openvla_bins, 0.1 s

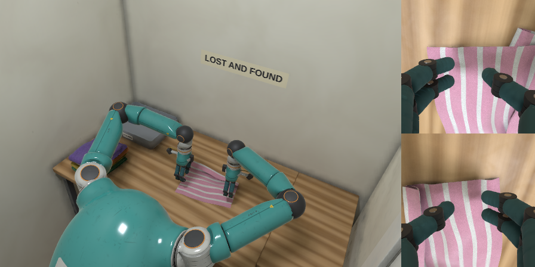R 129 242 1339, -3 78 63, -36 58 -73, 30, tips 0 -24 146, 12 23 147, -12 23 147. L -73 185 1398, -4 77 63, 44 -55 71, 31, tips 0 25 146, 12 -23 146, -12 -23 147. Base. Camera 1885, 4 -78 -63

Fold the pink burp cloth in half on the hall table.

126 134 128 129 126 127 61 128 128 128 128 128 128 128 128 128 126 134 125 128 127 128 63 128 128 128 128 128 128 128 128 128 128 128 128
